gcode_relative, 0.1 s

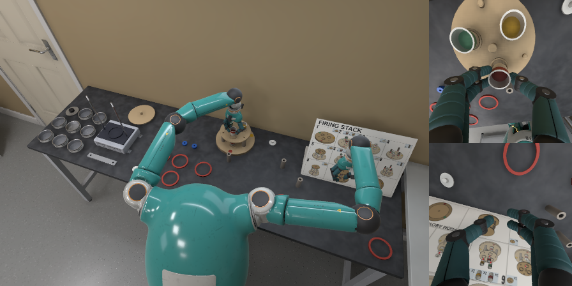R 336 -595 136, 1 -3 -100, -9 100 -3, 22, tips 0 -20 145, 12 19 147, -12 19 146. L 574 -95 139, -1 1 -100, -50 -87 0, 26, tips 0 22 145, 12 -22 146, -12 -21 146. Base. Camera -353 -151 1200, 62 11 -78, 11 -99 -5

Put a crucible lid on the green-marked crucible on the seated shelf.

T1 G91 G1 X-7.4 Y-22.0 Z-5.9 A-0.2 B0.0 C-2.2 S22.2
T2 G91 G1 X0.0 Y0.0 Z0.0 A0.0 B0.0 C0.0 S11.6
